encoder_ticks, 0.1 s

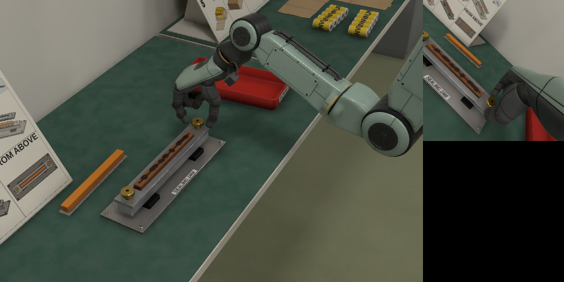R joints -9 11 101 12 -77 -18, 619 144 927, 0 0 -100, 88 47 0, 23, tips 19 27 149, 20 86 150, 8 52 89, -13 48 80. Torso joints 740. Camera -263 871 1737, 60 -52 -61, -68 -74 -4
1946,2175,3198,2179,1169,1843,23,19,27,149,20,86,150,8,52,89,-13,48,80,740

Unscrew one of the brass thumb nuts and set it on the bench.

1899,2159,3219,2047,1188,2041,23,19,27,149,20,86,150,8,52,89,-13,48,79,740
